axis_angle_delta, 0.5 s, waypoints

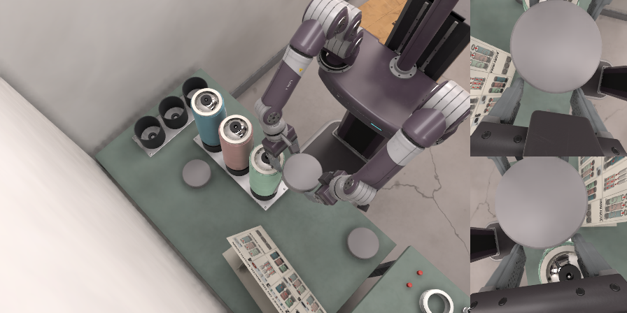R 450 -57 424, 0 41 -91, 100 0 0, 73. L 450 73 425, 0 -41 -91, -100 -1 0, 73. Base. Camera 827 156 1574, -22 -27 -94, -71 70 -4

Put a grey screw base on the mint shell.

right position: 0.0 0.4 0.0; rotation: 0.99 0.08 0.06 0.8; gripper: 7.2
left position: -0.1 -0.5 0.0; rotation: -1.00 0.06 -0.06 0.7; gripper: 7.2
base: 0.7 -1.7 0.0
